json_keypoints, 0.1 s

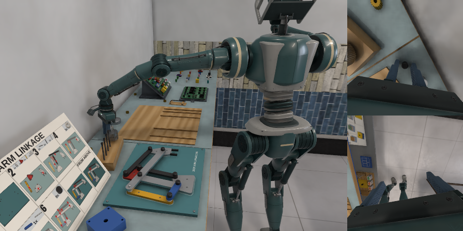R 537 -265 241, 0 0 -100, 0 -100 0, 110. L 133 812 18, -4 8 -100, 90 43 0, 31. Base. Camera -1077 673 652, 90 -15 -42, -17 -99 -1
{"right": {"points": [537.4, -265.3, 360.7, 537.4, -200.3, 240.7, 537.4, -330.3, 240.7]}, "left": {"points": [137.8, 801.7, 137.7, 155.9, 822.6, 18.1, 109.9, 800.9, 18.2]}, "base": [0.0, 0.0, 0.000]}

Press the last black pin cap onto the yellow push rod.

{"right": {"points": [537.2, -265.5, 360.5, 537.3, -200.5, 240.5, 537.3, -330.5, 240.5]}, "left": {"points": [137.9, 801.2, 134.6, 146.0, 817.8, 15.2, 119.8, 805.5, 15.2]}}
